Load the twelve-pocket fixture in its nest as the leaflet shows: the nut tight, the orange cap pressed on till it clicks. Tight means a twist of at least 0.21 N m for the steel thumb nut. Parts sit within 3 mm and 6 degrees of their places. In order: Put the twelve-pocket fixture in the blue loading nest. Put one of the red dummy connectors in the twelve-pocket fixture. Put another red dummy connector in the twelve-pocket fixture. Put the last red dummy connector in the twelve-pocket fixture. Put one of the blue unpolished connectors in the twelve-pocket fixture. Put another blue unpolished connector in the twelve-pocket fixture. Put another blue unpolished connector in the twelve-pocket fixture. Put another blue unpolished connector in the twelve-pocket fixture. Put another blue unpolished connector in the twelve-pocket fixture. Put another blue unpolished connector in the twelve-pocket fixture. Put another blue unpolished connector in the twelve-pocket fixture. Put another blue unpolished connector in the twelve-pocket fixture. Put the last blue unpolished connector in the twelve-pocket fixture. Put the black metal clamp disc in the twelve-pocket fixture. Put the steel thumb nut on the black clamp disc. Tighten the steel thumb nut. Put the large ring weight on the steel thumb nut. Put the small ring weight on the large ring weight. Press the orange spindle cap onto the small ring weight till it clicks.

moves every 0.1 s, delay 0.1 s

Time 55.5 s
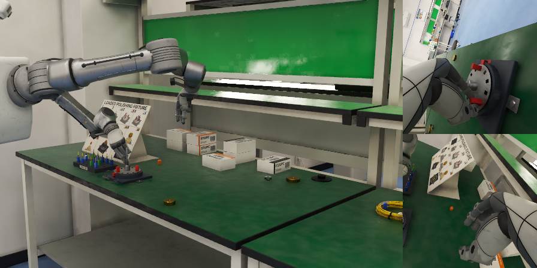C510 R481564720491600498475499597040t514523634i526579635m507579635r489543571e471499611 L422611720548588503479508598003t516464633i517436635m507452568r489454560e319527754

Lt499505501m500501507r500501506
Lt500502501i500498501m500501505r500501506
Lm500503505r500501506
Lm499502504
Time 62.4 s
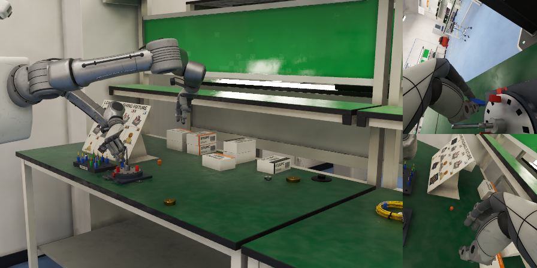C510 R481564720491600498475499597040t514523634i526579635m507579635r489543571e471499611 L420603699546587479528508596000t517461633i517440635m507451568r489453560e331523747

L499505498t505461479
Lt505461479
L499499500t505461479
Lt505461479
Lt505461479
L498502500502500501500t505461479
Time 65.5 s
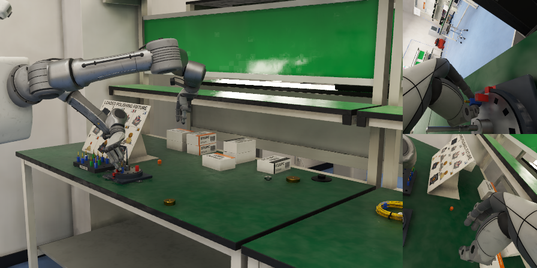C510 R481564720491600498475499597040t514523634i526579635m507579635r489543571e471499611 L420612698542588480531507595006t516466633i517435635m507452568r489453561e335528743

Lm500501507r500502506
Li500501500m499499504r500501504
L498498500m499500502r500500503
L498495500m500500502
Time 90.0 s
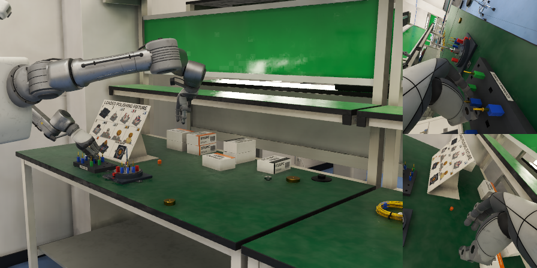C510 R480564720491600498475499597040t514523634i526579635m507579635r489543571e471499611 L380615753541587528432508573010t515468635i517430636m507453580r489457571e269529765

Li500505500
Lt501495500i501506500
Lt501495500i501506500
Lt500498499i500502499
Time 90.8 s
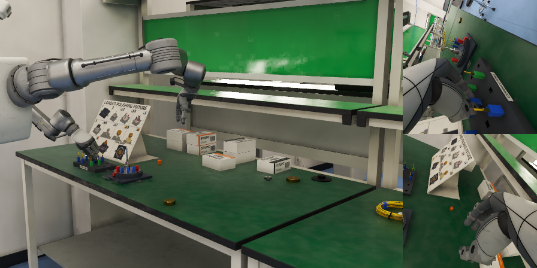C510 R480564720491600498475499597040t514523634i526579635m507579635r489543571e471499611 L380615753541587528432508573000t517461634i518438635m507453578r489457570e269529765

Lt505459477m500500497r500500497
Lt506460478m500500497r500500497
Lt505460478i508540476m500500497r500500497
Lt505460478m500500497r500499497
Lt505460478m500500497r500499497
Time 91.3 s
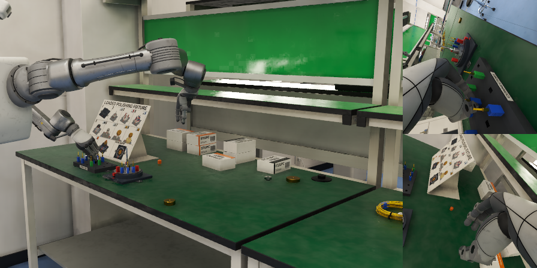C510 R480564720491600498475499597040t514523634i526579635m507579635r489543571e471499611 L380615753541587529432508573000t517460634i518438635m507453573r489457565e269529765

L499498499t505460478m500500497
L499496499t505460478m500500497r500499498
L499493499t505460478m500499498
L499490499t505460478m500499498r500499499
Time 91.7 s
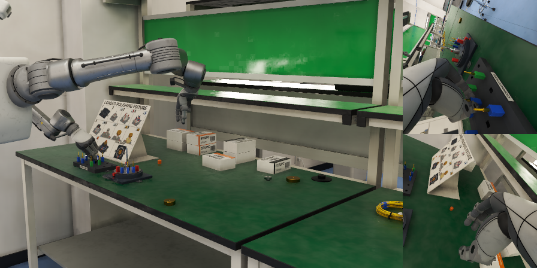C510 R480564720491600498475499597040t514523634i526579635m507579635r489543571e471499611 L380614753541587529432508573000t517460634i518438635m507452569r489455562e269528765

L502483501t505460478r500498499
L506475503t505460478
L514469505500497500500t505460478i508540475
L524465505500493500500t505460478
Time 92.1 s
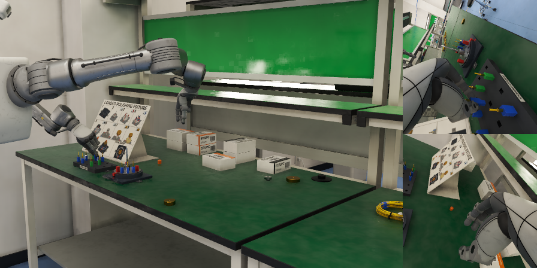C510 R480564720491600498475499597040t514523634i526579635m507579635r489543571e471499611 L381608754541587529432508573000t517460634i518438635m507451567r489453560e269522765

L533462501500488500500t505460478
L539463496500484500500t505460478
L543466490500481500500t505460478
L545470484500480500500t505460478e555464487
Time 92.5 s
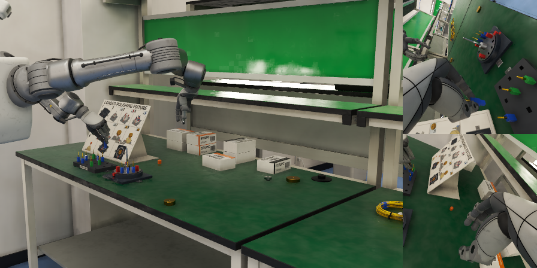C510 R480564720491600498475500597040t514523634i526579635m507579635r489543571e471499611 L395593755536587534422508561000t517460634i518438635m507451567r489453560e281508765

L547475477501480500500t505460478
L548481472501480499500t505460478
L546489466501480499500t505460478
L543495462501480500500t505460478e566489466
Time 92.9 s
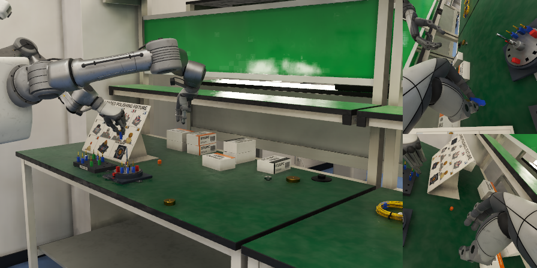C510 R481564720491600498475499597040t514523634i526579635m507579635r489543571e471499611 L414583747524587543407508536000t517460634i518438635m507451567r489453560e306495757

L538504457501480500500t505460478e567497461
L533515454501480499500t505460478e564508458
L526524454501480499500t505460478e559521458
L518530455501480500500t505460478
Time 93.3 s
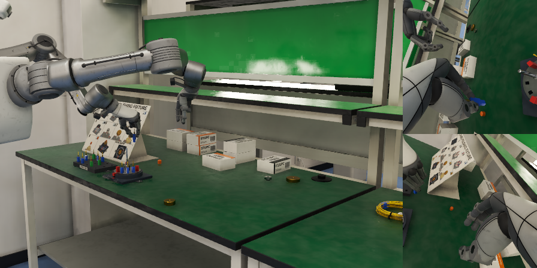C510 R481564720491600498475499597040t514523634i526579635m507579635r489543571e471499611 L430585731511587548401508508000t517460634i518438635m507451567r489453560e333493742

L510533461501482500500t505460478
L504534470501485499500t506460478
L501530479501490499500t506460478
L500525487t506460478e509533492
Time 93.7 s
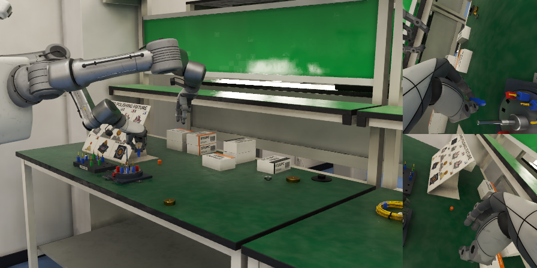C510 R481564720491600498475499597040t514523634i526579635m507579635r489543571e471499611 L435596717499587550401508485000t517460634i518438635m507451567r489453560e350505728

L499517494t506460478e501529501
Lt506460478
L499501499t506460478
L499499499t506460478
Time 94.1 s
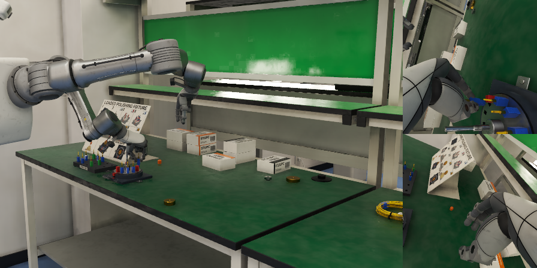C510 R480564720491600498475500597040t514523634i526579635m507579635r489543571e471500611 L436606712496587550403508479000t517460634i518438635m507451567r489453560e352515726

Lt506460478
Lt506460478
Lt506460478
L498502500499500499500t506460478
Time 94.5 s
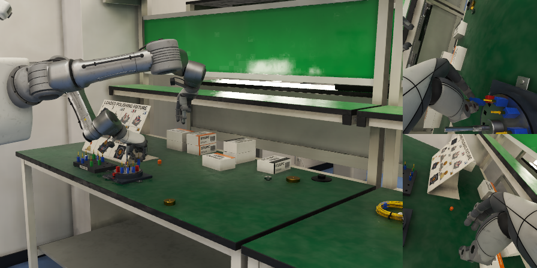C510 R481564720491600498475499597040t514523634i526579635m507579635r489543571e471500611 L436606712496587550403508479000t517460634i518438635m507451567r489453560e352515726

L497505499t506460478e496515505
L497506499t506460478e496519505
L498505500t506460478e496517504
L499503500t506460478e498515502
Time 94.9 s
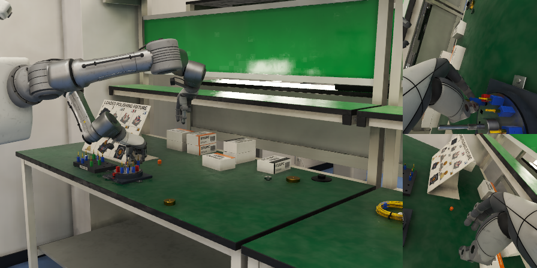C510 R481563720491600498475499597040t514523634i526579635m507579635r489543571e471499611 L435608712497587549403509479000t517460634i518438635m507451567r489453560e350519728

L498503499t506460478e498515502
L498503499t506460478e496514503
L498503500t506460478e497513502
Lt506460478e498509501
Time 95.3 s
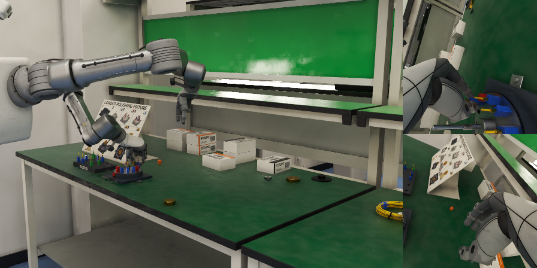C510 R481564720491600498475499597040t514523634i526579635m507579635r489543571e471499611 L435610712497587549403509479000t517460634i518438635m507451567r489453560e349525729

Lt506460478
Lt506460478
Lt506460478
Lt506460478
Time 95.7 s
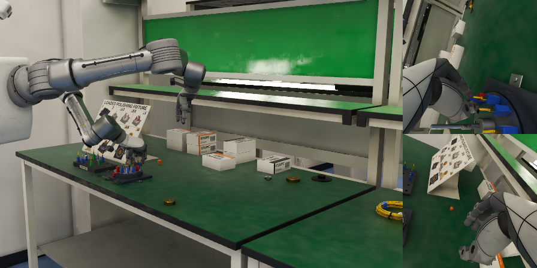C510 R481564720491600498475499597040t514523634i526579635m507579635r489543571e471499611 L435610712497587549403509479000t517460634i518438635m507451567r489453560e348527730

L499501500t506461478
L499503499t506461478
L499503499t506461478
L499502499t504469486i506532484e497510501
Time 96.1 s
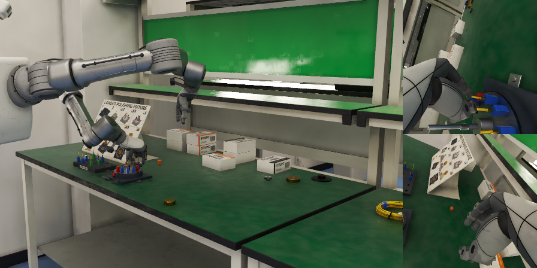C510 R480564720491600498475499597040t514523634i526579635m507579635r489543571e471499611 L435611712497587549403509479000t517460633i518438635m507451567r489453560e348527730

Lt501489497i502512496
L498500500500499500500t500501500i500499500
hold
Lt500500499
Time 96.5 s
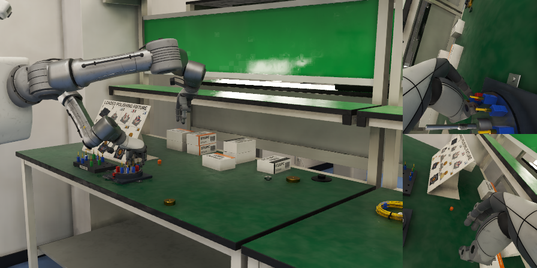C510 R480564720491600498475499597040t514523634i526579635m507579635r489543571e471499611 L435612712497587549403509478002t517462634i518436636m507451567r489453560e348530730

L499499500i500500499
Lt500502500i500498500
Lt499506500i499494500m500501503r500501503
Lt499507500i499494500m500501505r500503506
Lt499504500i499497500m500501509r500503507
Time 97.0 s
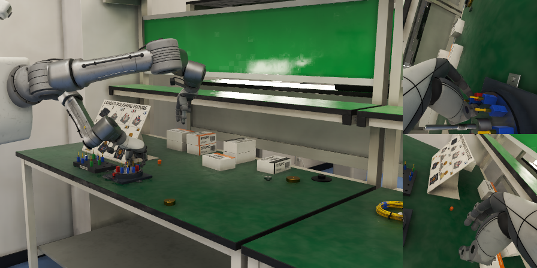C510 R480564720491600498475499597040t514523634i526579635m507579635r489543571e471499611 L435612712496587549403509478006t516465634i517433635m507452568r489453561e348530730

Lr500502507
Lt500501501m499499504
Li500501500m499500502r500500503
L498495499m500500502
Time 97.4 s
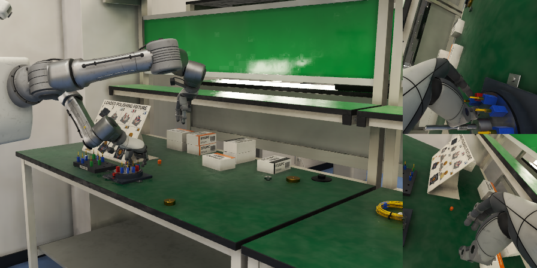C510 R481564720491600498475499597040t514523634i526579635m507579635r489543571e471499611 L435612712496587549403509478010t516468634i516430635m507453577r489457570e348530730

L498490499m500500502
L499484500m500500502
L500479502m500500502
L501473507
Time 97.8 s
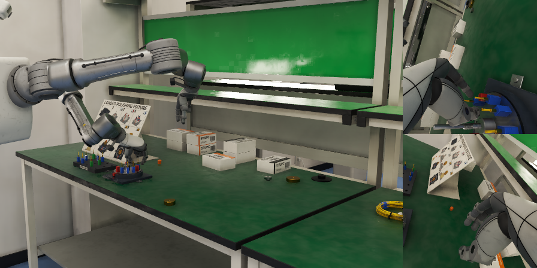C510 R480564720491600498475499597040t514523634i526579635m507579635r489543571e471499611 L435608712497587549403509478011t515469634i517430635m507453579r489457571e348528731

L502470514500501500500e495479508
L500473528500505500500e486478517
L495478539500509500500e476481526
L487487548500514500500e464485534
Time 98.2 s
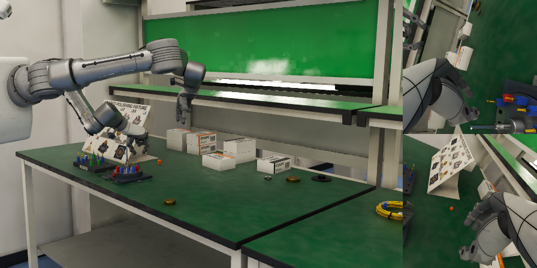C510 R481564720491600498475499597040t514523634i526579635m507579635r489543571e471499611 L436598716497587549402509480011t515469634i517430635m507453580r489457571e344519735

L479494551499518500500e454491538
L472501548499520500500e448497538
L468504544500520500500e447501533
L464509540500520500500e446505529
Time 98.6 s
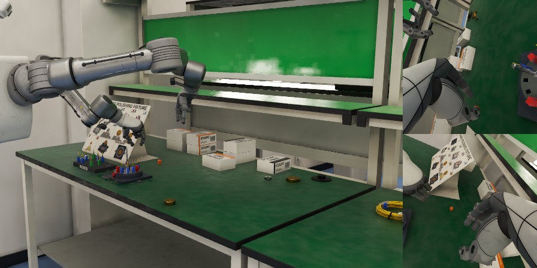C510 R480563720491600498475499597040t514523634i526579635m507579635r489543571e471498611 L430594738510587548400508505011t515469634i517430635m507453580r489457571e326514750

Re501503503 L460511537500520500500e445507525
L456513533499520500500e445510521
L453516529499520500500e447512517
L451517524499520500500
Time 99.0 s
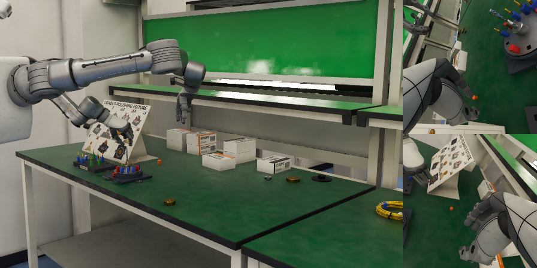C510 R481563720491600498475499597040t514523634i526579635m507579635r489543571e471499611 L417597752522586545405508530011t515469634i517430635m507453580r489457571e303516761

L450517518500520500500
L455515511500520500500
L461514505499520501500
L471513500499517501500
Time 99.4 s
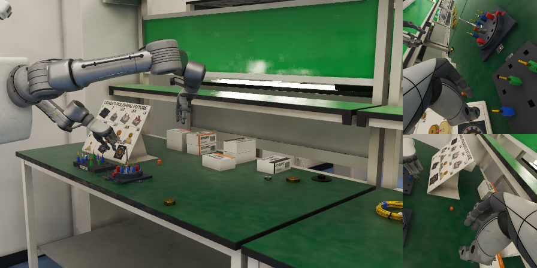C510 R480564720491600498475499597040t514523634i526579635m507579635r489543571e471500611 L396605761535586536420508559011t515469634i517430635m507453580r489457571e281521765

L480512497499513500500
L489508497
hold
L499500499500500501500
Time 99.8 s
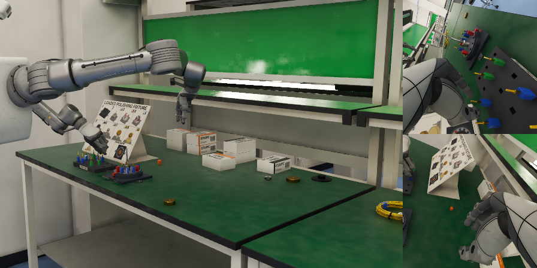C510 R481564720491600498475499597040t514523634i526579635m507579635r489543571e471500611 L387609761542586528432509573011t515469634i517430635m507453580r489457571e275524765

hold
hold
L498500500
hold
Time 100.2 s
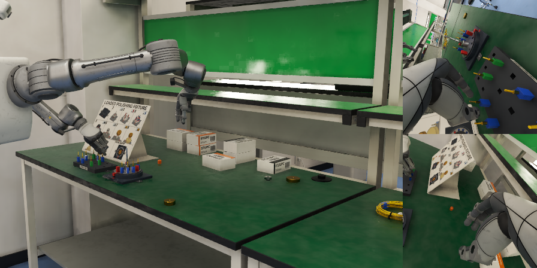C510 R481564720491600498475499597040t514523634i526579635m507579635r489543571e471500611 L387609760541587529432508573011t515469634i517430635m507453580r489457571e275523765

L499502499
L500507499
L499510499
L499510499
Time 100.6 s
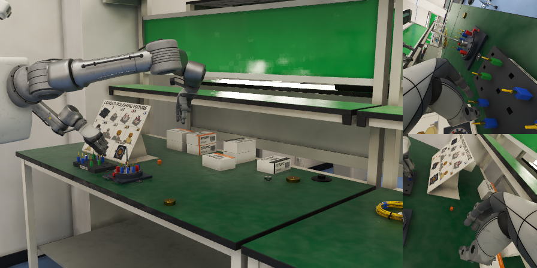C510 R480564720491600498475499597040t514523634i526579635m507579635r489543571e471500611 L387611760541587528432508573011t515469634i517430635m507453580r489457571e276525765

L499507499
L499505499
hold
L499500500
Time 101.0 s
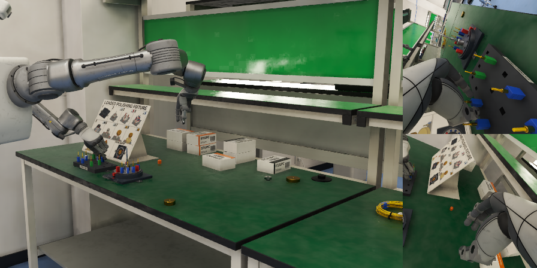C510 R480564720491600498475499597040t514523634i526579635m507579635r489543571e471500611 L387614760541587528432508573011t515469634i517430635m507453580r489457571e276528765

Lt500498500i500502500
Lt501495500i500505500
Lt501495500
Lt501495500i501505500
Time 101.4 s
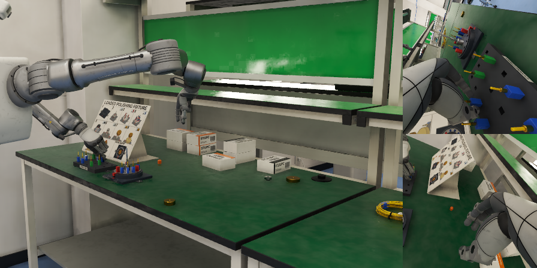C510 R480564720491600498475499597040t514523634i526579635m507579635r489543571e471500611 L387615760541587528432508573006t516466634i517434636m507453580r489457571e276528765

Lt501495500i501505500
Li501505500
Lt501492497i501508497
Lt503476490i504524489m500500497r500500498
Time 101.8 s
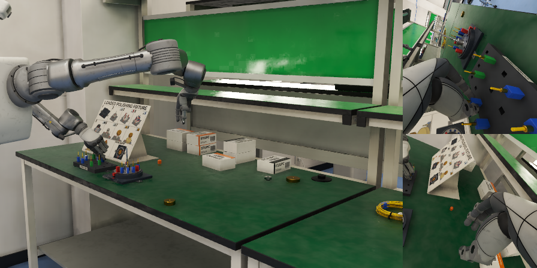C510 R480564720491600498475499597040t514523634i526579635m507579635r489543571e471500611 L387615760541587528432508573001t516463635i517437636m507453580r489457571e276528765

Lt505462480i507536479r500500497
Lt506459477i508539476m500500496r500500497
L498499499t505459478i507540476m500500497r500500497
Lt505460478m500500497r500500497
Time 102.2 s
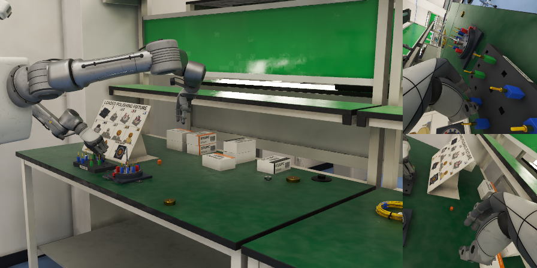C510 R480564720491600498475499597040t514523634i526579635m507579635r489543571e471500611 L387615760541587528432508573000t517460634i518438635m507453576r489456568e276528765

Lt505460478m500500497r500500497
Lt505460478i508540475m500500497r500499497
Lt505460478m500500497r500499497
Lt505460478m500500497r500499497
L499497500t505460478m500500497
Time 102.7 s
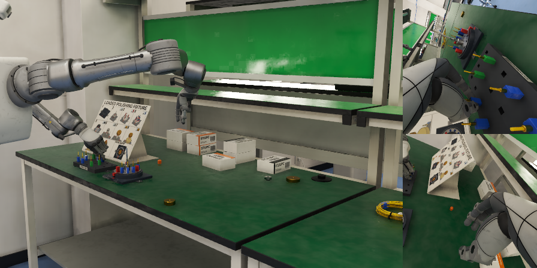C510 R480564720491600498475499597040t514523634i526579635m507579635r489543571e471500611 L387615760541587528432508573000t517460634i518438635m507452572r489455563e276528765

L499495500t505460478m500500497r500499498
L499492500t505460478m500499498
L500489500t505460478m500499498r499498499
L503488501t505460478
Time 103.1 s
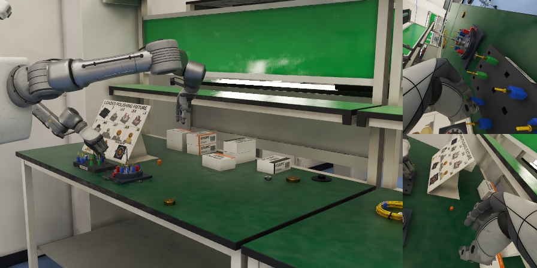C510 R480564720491600498475499597040t514523634i526579635m507579635r489543571e471500611 L387613760541587528432508573000t517460634i518438635m507452568r489454560e276527765

L507489502t505460478
L513490502500496500500t505460478
L518491501500491500500t505460478
L522492498500487499500t505460478
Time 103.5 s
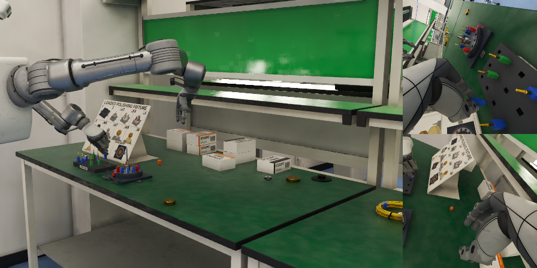C510 R480564720491600498475499597040t514523634i526579635m507579635r489543571e471500611 L392609761539587530429508570000t517460634i518438635m507451567r488453560e279523765

L525492496500483499500t505460478
L528492493500481500500t505460478
L529492491501481500500t505460478
L530494488501481500500t505461478
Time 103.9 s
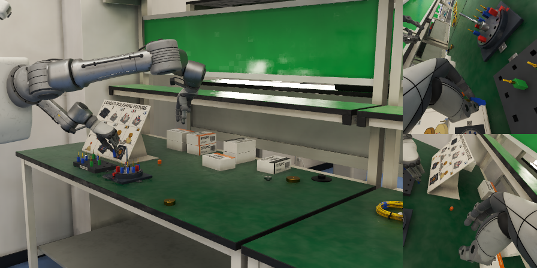C510 R480564720491600498475499597040t514523634i526579635m507579635r489543571e471500611 L403606760531587538414508551000t517460634i518438635m507451567r488453560e288522765

L529495485501480499500t505461478
L528495483501480499500t505461478
L525496481501481500500t505461479e540503487
L524496479501481500500t505461479e543502484
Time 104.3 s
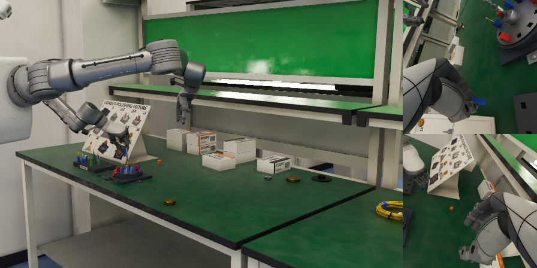C510 R481564720491600498475499597040t514523634i526579635m507579635r489543571e471500611 L415604755519587545403508525000t517460633i518438635m507451567r488453560e302523761

L524496477501481500500t505461479e544503481
L523497476501481499500t505461479e542506479
L521497475501480499500t505461479
L519497474501480500500t505461479
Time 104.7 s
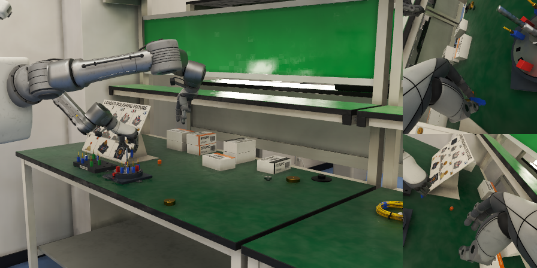C510 R481564720491600498475499597040t514523634i526579635m507579635r489543571e471500611 L423603747507587549400508501000t517460633i518438635m507451567r488453560e319523754

L518497472501481500500t505461479
L515499470501481500500t505461479e538509469
L513499470501481500500t505461479e537509467
Re500499504 L510500471501481500500t505461479e535511466
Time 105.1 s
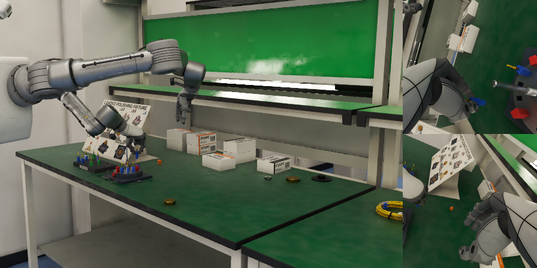C510 R481564720491600498475499597040t514523634i526579635m507579635r489543571e471500611 L431603735492587549405508469000t517460633i518438635m507451567r488453560e335527743

L506501473500481500500t505461479e530514467
L504501475500480500500t505461479e526512467
L502502478501481500500t505461479
L500502481501484500500t505461479
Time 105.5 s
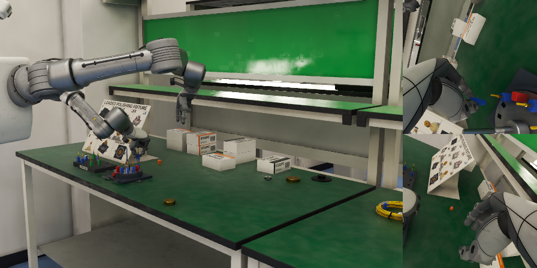C510 R480564720491600498475499597040t514523634i526579635m507579635r489543571e471499611 L434604724478587544418508444000t517460633i518438635m507451567r488453560e348531730

L498503485501488500500t505461479
L497504489t505461479
L496504492500498500500t505461479
L497502496t505461479
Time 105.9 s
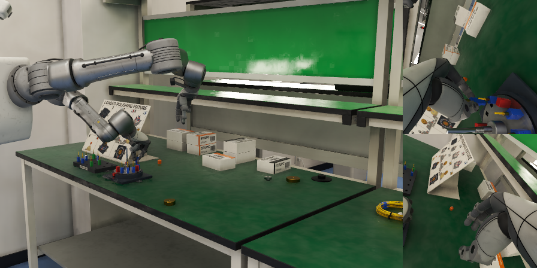C510 R481564720491600498475499597040t514523634i526579635m507579635r489543571e471499611 L433605719472587541426508433000t517460633i518438635m507451567r488453560e353535721

L498500499t505461479
Lt505461479
Lt505461479
Lt505461479
L498502499500500499500t505461479
L497505499500500498500t505461479
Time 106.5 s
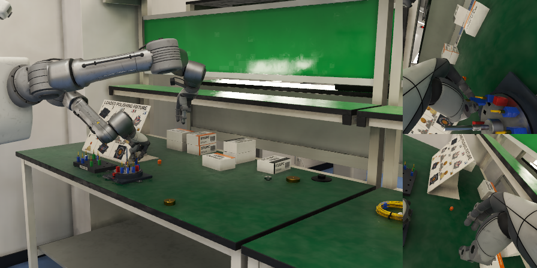C510 R481564720491600498475499597040t514523634i526579635m507579635r489543571e471499611 L433606718472587541426508433000t517460633i518438635m507451567r488453560e353536721

L497505499t505461479
L498503499t505461479
L498503499t505461479
L499503499t505461479
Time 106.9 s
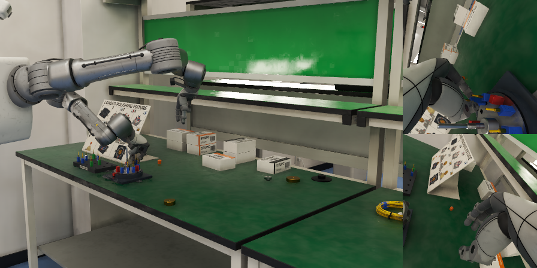C510 R480564720491600498475499597040t514523634i526579635m507579635r489543571e471499611 L432608718473587541427509433000t517460633i518438635m507451567r488453560e353538721

L499503500t505461479
L499503500t505461479
Lt505461479
Lt505461479
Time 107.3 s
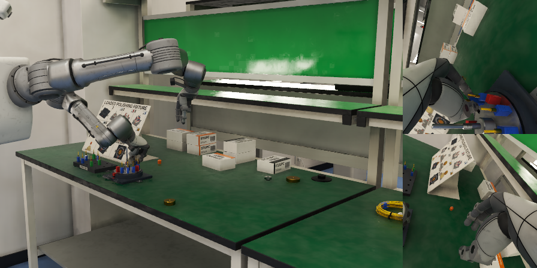C510 R481564720491600498475499597040t514523634i526579635m507579635r489543571e471499611 L432610718473587541427509433000t517460633i518438635m507451567r488453560e353539721

Lt505461479
Lt505461479i509541474
Lt505461479
L499501500t505461479
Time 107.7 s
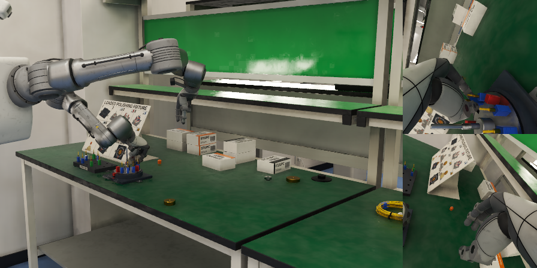C510 R481564720491600498475499597040t514523634i526579635m507579635r489543571e471499611 L432610718473587541427509433000t517460633i518438635m507451567r488453560e353539721

L499502500t505461479
L499503499t505461479
Lt503470486i506532483
Lt501489497i502512496
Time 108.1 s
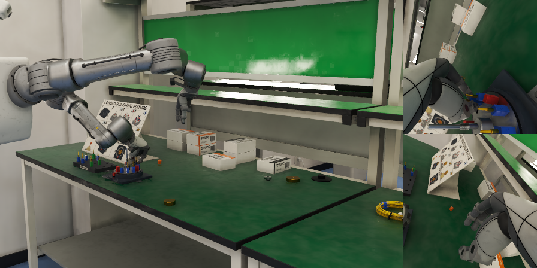C510 R480564720491600498475499597040t514523634i526579635m507579635r489543571e471499611 L432611717473587541427509433000t517460633i517438635m507451567r488453560e353539720

L498499500t500501500i500499500
hold
Lt500500499
Li500500499
